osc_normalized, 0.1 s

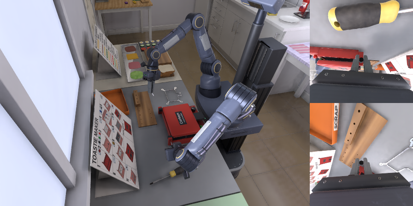R 508 -72 926, 16 33 -93, -78 -54 -32, 12. L 474 335 880, 1 -71 -71, 100 1 0, 12. Base. Camera 662 840 1691, -14 -71 -69, -98 20 -1

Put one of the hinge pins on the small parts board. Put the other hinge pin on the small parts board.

[0.022, -0.027, 0.012, -0.048, -0.056, 0.053, 1.00, 0.000, 0.000, 0.000, 0.000, 0.000, 0.000, 1.00, 0.000, 0.000, 0.000]
